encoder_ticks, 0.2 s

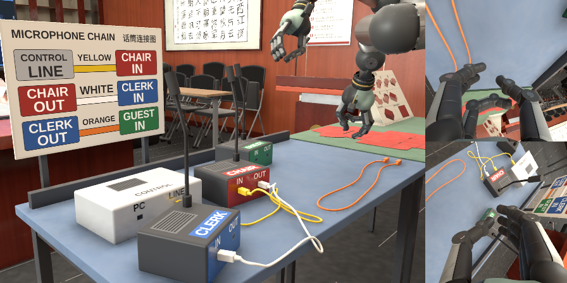R joints 105 22 -85 70 -71 19 117, 678 2 1133, 21 52 -83, 82 37 44, 4, tips 0 -12 145, 23 10 147, 0 10 147, -23 10 147. L joints 83 15 -86 105 -71 -15 -20, 484 -99 912, 17 -37 -91, 94 -22 26, 29, tips 0 8 144, 23 -26 146, 0 -38 147, -23 19 112. Torso joints 708. Base. Camera 497 1141 1135, 33 -92 -22, -94 -33 0
3246,2293,1087,2850,1239,2262,3385,4,0,-12,145,23,10,147,0,10,147,-23,10,147,2995,2223,1067,3242,1241,1875,1818,29,0,8,144,23,-26,146,0,-38,147,-23,19,112,708,0,0,2048

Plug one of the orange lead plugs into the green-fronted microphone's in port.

3246,2294,1087,2850,1240,2262,3384,5,0,-12,145,23,10,147,0,10,147,-23,10,147,2981,2167,1065,3189,1234,1959,1808,28,0,9,144,23,-27,146,0,-38,147,-23,19,112,708,0,0,2048
